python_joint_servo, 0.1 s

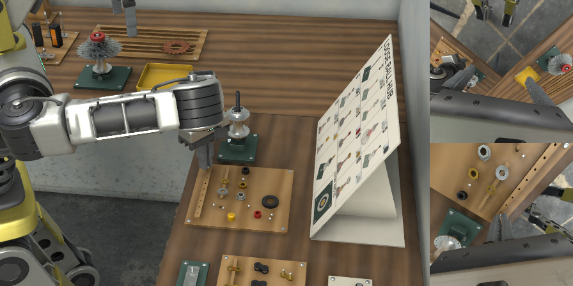R joints 100 24 -119 100 -85 64 144, 424 -82 34, 0 0 -100, -94 -33 0, 5. L joints 131 39 -94 114 128 -97 76, 319 121 324, 0 0 -100, 0 100 0, 110. Torso joints 433. Base. Camera 1 -1300 1046, 28 75 -60, 93 -36 -3
right.servo_j([1.739, 0.411, -2.071, 1.743, -1.484, 1.118, 2.507])
right.gripper.move(0.005)
left.servo_j([2.283, 0.680, -1.646, 1.990, 2.230, -1.686, 1.329])
left.gripper.move(0.110)
torso.move(0.433)
base.move(0.000, 0.000, 0.000)

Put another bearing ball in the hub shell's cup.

right.servo_j([1.791, 0.392, -2.017, 1.711, -1.408, 1.189, 2.497])
right.gripper.move(0.006)
left.servo_j([2.283, 0.681, -1.646, 1.990, 2.229, -1.687, 1.328])
